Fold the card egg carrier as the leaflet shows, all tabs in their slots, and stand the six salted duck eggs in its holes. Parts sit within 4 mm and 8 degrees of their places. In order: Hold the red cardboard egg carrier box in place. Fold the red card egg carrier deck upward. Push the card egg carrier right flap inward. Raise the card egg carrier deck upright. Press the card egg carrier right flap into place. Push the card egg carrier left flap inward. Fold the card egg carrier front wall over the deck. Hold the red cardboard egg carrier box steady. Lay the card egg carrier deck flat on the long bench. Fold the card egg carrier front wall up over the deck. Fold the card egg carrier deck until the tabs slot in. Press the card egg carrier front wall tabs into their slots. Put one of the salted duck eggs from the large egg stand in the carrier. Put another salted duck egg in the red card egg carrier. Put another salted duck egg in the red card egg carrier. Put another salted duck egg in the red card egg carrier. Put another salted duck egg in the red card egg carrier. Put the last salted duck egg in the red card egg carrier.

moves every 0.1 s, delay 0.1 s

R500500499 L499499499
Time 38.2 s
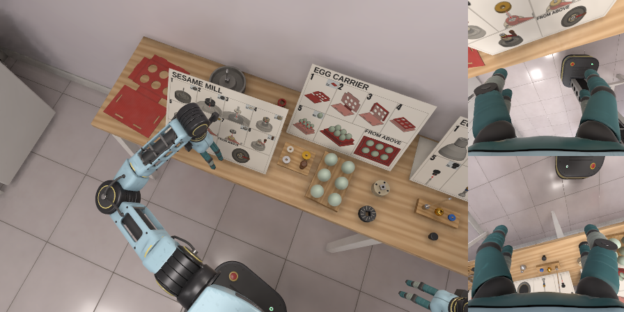C571 R630747228500600499422501563112t519434631i519566631m481566631r481434631e618690152 L473755341500600500577500436112t519566631i519434631m481434631r481566631e420731297

R499498499 L499497499
R499492499e500492501 L499492499e500492500
R499484499e500484501 L500484499e500484500
R500476499e500477501 L500476498e500476500
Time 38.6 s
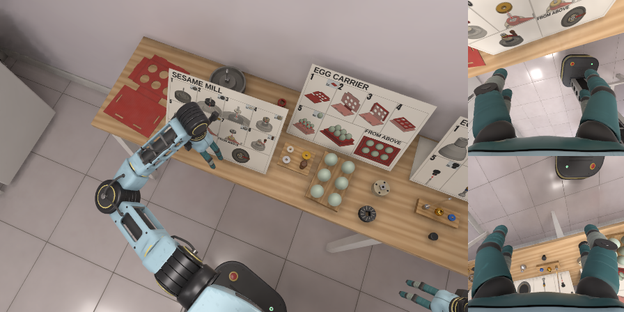C571 R630745228500600499422501563112t519434631i519566631m481566631r481434631e618688152 L473752341500600500577500436112t519566631i519434631m481434631r481566631e420729297

R500470498e499473501 L500470498e500471501
R500470498e499473501 L499470498e500471501
R500472499e500474501 L499473499e500473501
R500475499e500475501 L499475499e500474500
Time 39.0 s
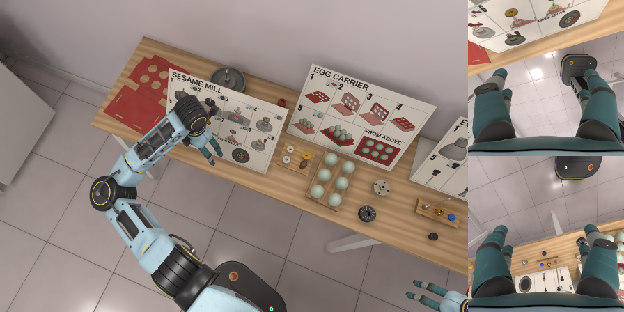C571 R630735228500600499422501563112t519434631i519566631m481566631r481434631e618678152 L473742341499600500577500436112t519566631i519434631m481434631r481566631e420719297

R499476499e500475501 L500476499e500475500
R499476499e500476500 L500476499e500475500
R499476499e500476501 L499475499e500475500
R500476498e500476501 L499476499e500476500
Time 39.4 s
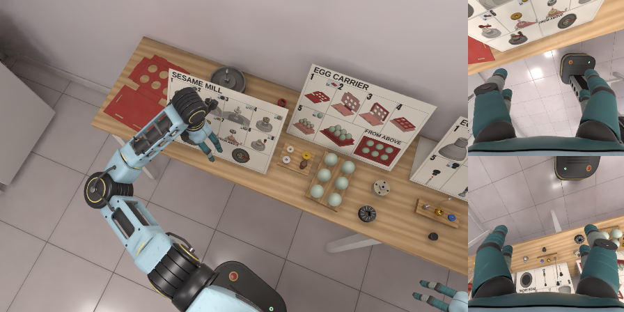C571 R630726228500600499422501563112t519434631i519566631m481566631r481434631e618670152 L473734341499600500577500436112t519566631i519434631m481434631r481566631e420710297

R500477498e500476501 L499476499e500476500
R500478499e501476501 L500478498e500477500
R499482499e501477501 L500482498e500479499
R499489499e501484501 L499489498
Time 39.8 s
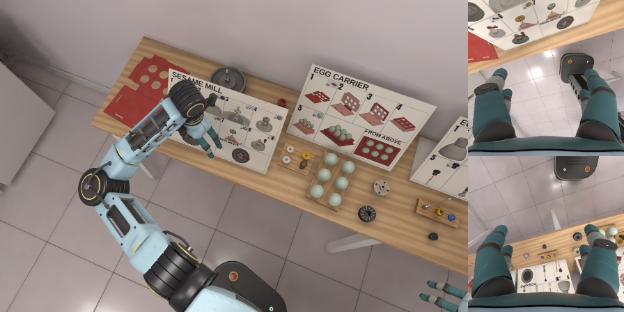C571 R630718228500600499422501563112t519434631i519566631m481566631r481434631e618662152 L473726341500600500577500436112t519566631i519434631m481434631r481566631e420703297

L499495499
hold
hold
hold
hold
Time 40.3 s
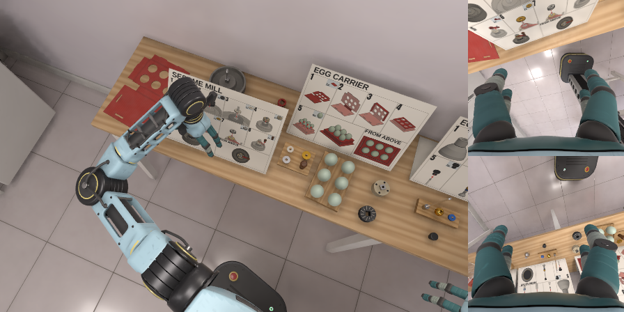C571 R630718228500600499422501563112t519434631i519566631m481566631r481434631e618660152 L473725341500600500577500436112t519566631i519434631m481434631r481566631e420701297

B500501500
B500504500
B500509500
B501516500
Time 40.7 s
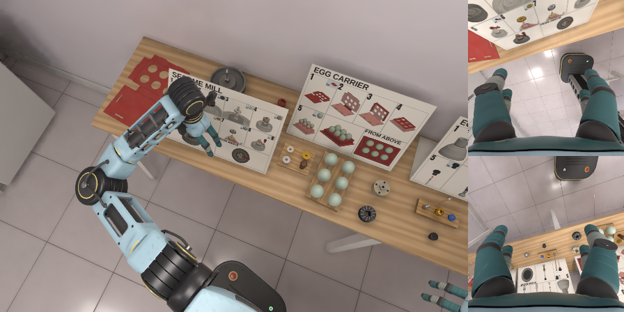C571 R629718228500600500422500563112t519434631i519566631m481566631r481434631e616660153 L472725342499600500577501436112t519566631i519434631m481434631r481566631e418701298

B501522500
B502527500
B502532501
B502537501
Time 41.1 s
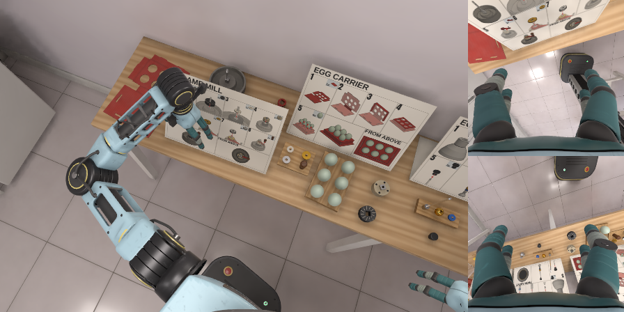C571 R620718236500600499422500563112t519434631i519566631m481566631r481434631e608660161 L463725350499600500577500436112t519566631i519434631m481434631r481566631e410701305

B502542500
B502546500
B502550501
B502554501
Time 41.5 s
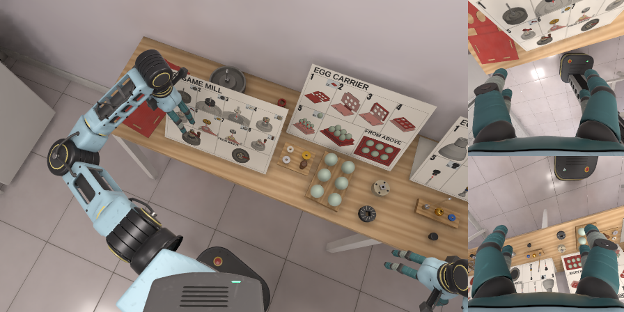C571 R606718250500600499422500563112t519434631i519566631m481566631r481434631e594660174 L449725363499600500577501436112t519566631i519434631m481434631r481566631e395701318

B503557500
B503560500
B503562501
B503564501
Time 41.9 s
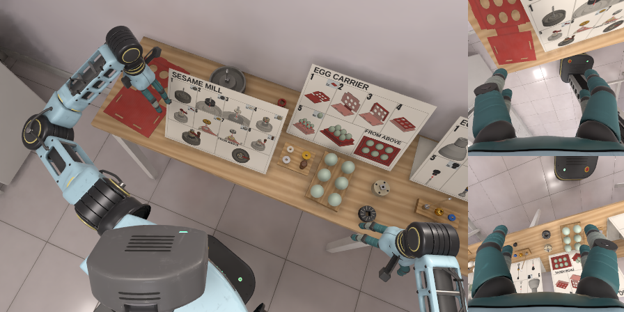C571 R586718267500600499422501563112t519434631i519566631m481566631r481434631e574660191 L429725380499600500577500436112t519566631i519434631m481434631r481566631e376701335

R499499499 B503565500
B503566500
B503567501
B504567501
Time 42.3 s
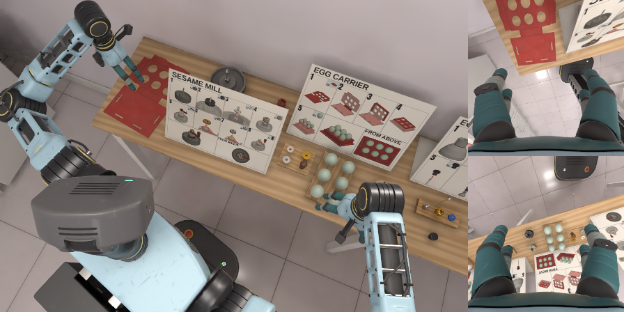C571 R565717286500600499422501563112t519434631i519566631m481566631r481434631e553660211 L407725399499600500577500437112t519566631i519434631m481434631r481566631e354701354

B504566501
B503564501
B503563500
B503561500
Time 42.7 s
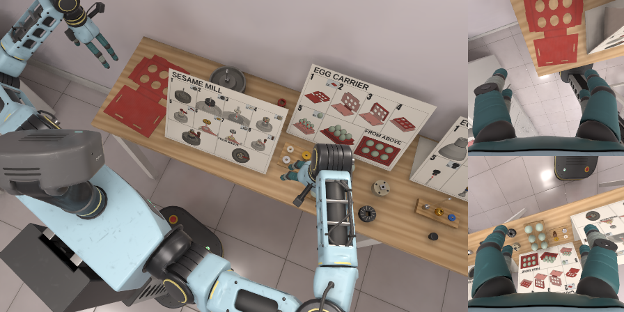C571 R544717306500600499422501563112t519434631i519566631m481566631r481434631e532660230 L386725418500600500577500437112t519566631i519434631m481434631r481566631e333701373

B503558501
B502555501
B502551500
B502547500
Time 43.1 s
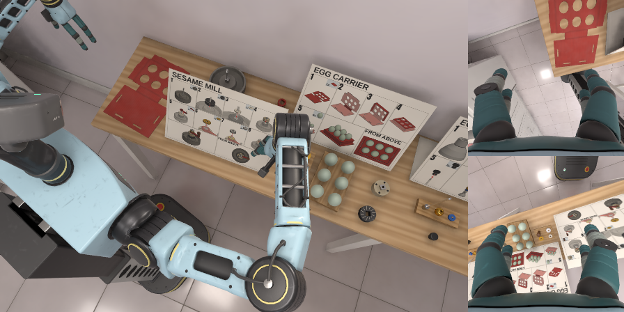C571 R525717322500600499422501562112t519434631i519566631m481566631r481434631e514660246 L367725434500600500577500437112t519566631i519434631m481434631r481566631e314701389

B502543501
B502539501
B502534500
B502528500
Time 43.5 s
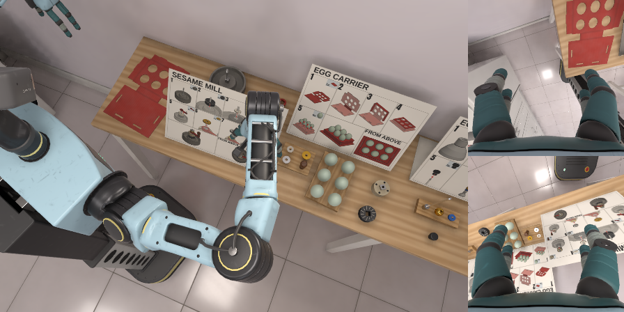C571 R514717332500600499422501562112t519434631i519566631m481566631r481434631e504660255 L355725444500600500578500437112t519566631i519434631m481434631r481566631e304701398

B501523500
B501518500
B501512500
B500506500
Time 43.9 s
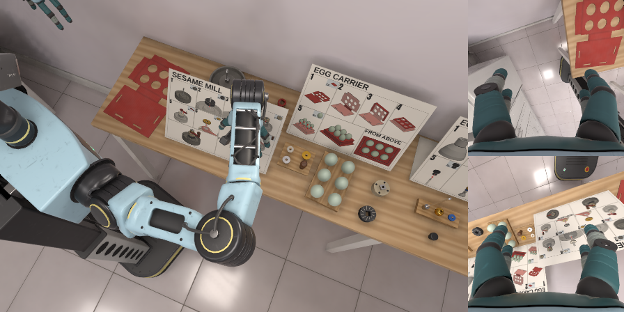C571 R506717339500600499422501562112t519434631i519566631m481566631r481434631e495660263 L348725451500600500578500437112t519566631i519434631m481434631r481566631e295701405

hold
hold
hold
hold
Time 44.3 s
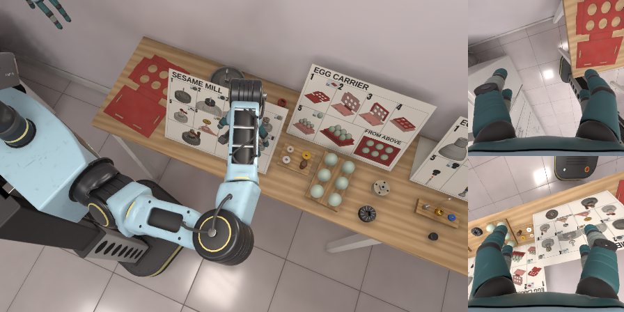C571 R506717339500600499422501562112t519434631i519566631m481566631r481434631e495660263 L348725450499600500578500437112t519566631i519434631m481434631r481566631e295701406

hold
hold
hold
hold
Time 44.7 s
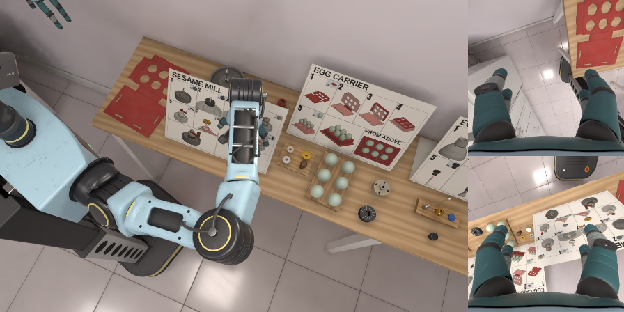C571 R506717339500600499422501562112t519434631i519566631m481566631r481434631e495660263 L348725451500600500578500437112t519566631i519434631m481434631r481566631e295701406

hold
R501501497
R504504493500503500500
R510512486500507500500
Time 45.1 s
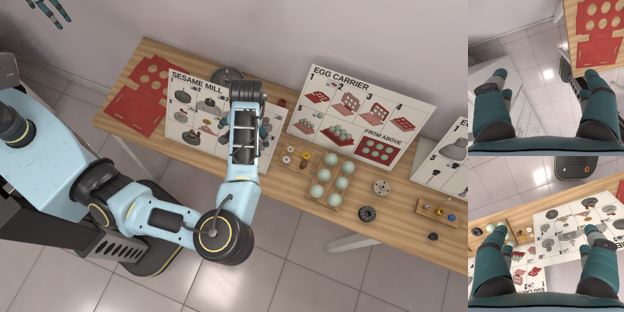C571 R507718338500600499422501563112t519434631i519566631m481566631r481434631e495660262 L348725451500600500578500437112t519566631i519434631m481434631r481566631e295701406

R516522476500511501500e500520482
R518534468500514502500e499528477
R516547462500517504500e497539472
R508560461499518506500e495552470
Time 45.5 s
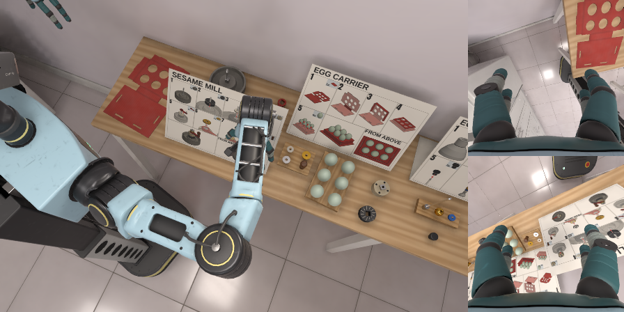C571 R513729329497600500433498575112t519434631i519566631m481566631r481434631e494670254 L348725451500600500578500437112t519566631i519434631m481434631r481566631e295701406

R495573467499518508500
R477583479499515510500e490571482
R457589496500511512500e487580493
R435587517502505513500e484586507
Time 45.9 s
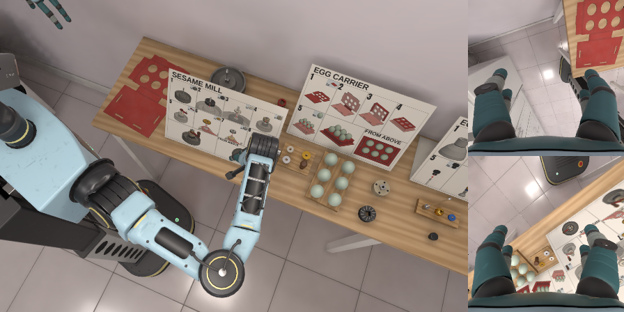C571 R507757320485599501450492586112t519434631i519566631m481566631r481434631e491695247 L348725450500600500578500437112t519566631i519434631m481434631r481566631e295701406

R416578538504499513500
R400562557506493512500
R388543569509488510500
R382523574512484507500e476564559
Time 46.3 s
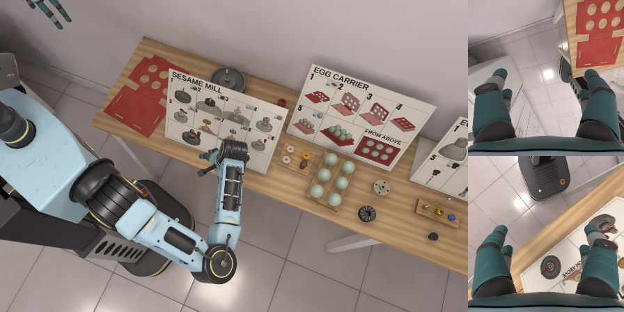C571 R474781337470595504447480582112t519434631i519566631m481566631r481434631e484725258 L348725450499600500578501437112t519566631i519434631m481434631r481566631e295701406

R382505571514482504500e476550564
R388490563516481502500e477538564
R398480551516482500500e477528561
R411475539516483499500e478518554
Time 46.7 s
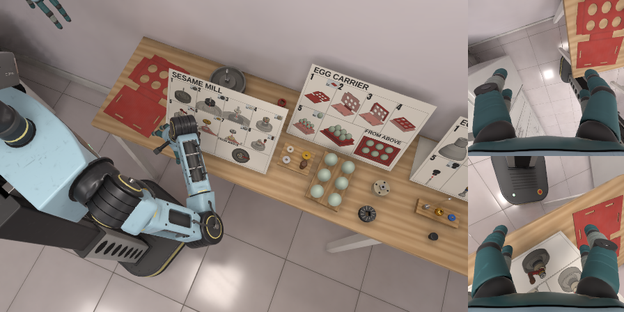C571 R439782359465593511433467567112t519434631i519566631m481566631r481434631e478738276 L348725451499600500578500437112t519566631i519434631m481434631r481566631e295701406

R427475527514486499500e481511544
R446479517511489500500e486506533
R465485509508493500500e491503521
R483492504
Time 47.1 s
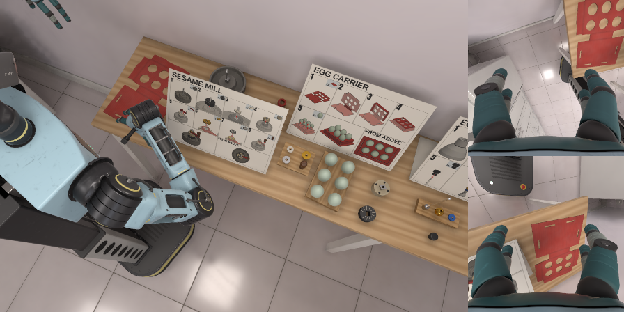C571 R413773369465591520422460548112t519434631i519566631m481566631r481434631e470743295 L348725451500600500578500437112t519566631i519434631m481434631r481566631e295701406

hold
R500499499
hold
hold
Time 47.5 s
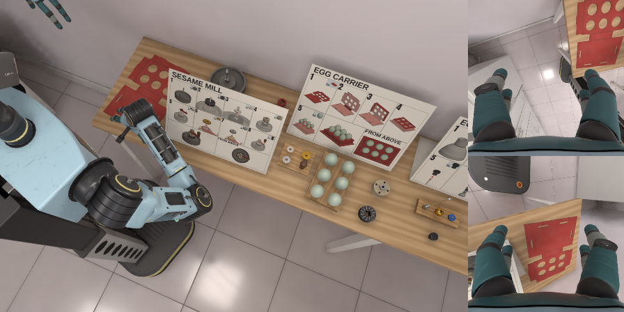C571 R411772370464591521422458547112t519434631i519566631m481566631r481434631e470744295 L348725451500600500578500437112t519566631i519434631m481434631r481566631e295701406

hold
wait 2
R501499497
hold
hold
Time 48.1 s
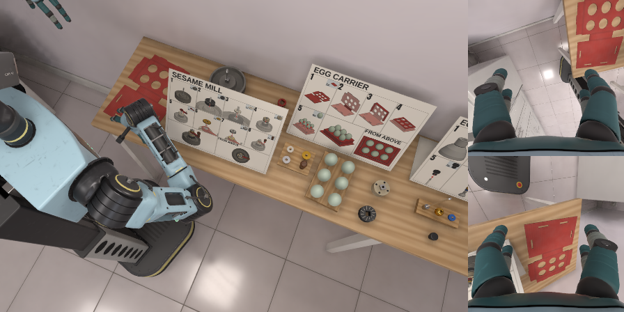C571 R411772369464591521422458547112t519434631i519566631m481566631r481434631e470744295 L348725451500600500578500437112t519566631i519434631m481434631r481566631e295701406

hold
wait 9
R500502501t500503500i500497500m500497500r500503500 L506502498500508500500t500497500i500504500m500504500r500496500e498490501
R500505502t500505500i500495500m500495500r500505500 L513505497500515500500t500488500i500512500m500512500r500488500e497480503
R501506504t500505500 L517508497500521500500t500488500i500512500m500512500r500488500
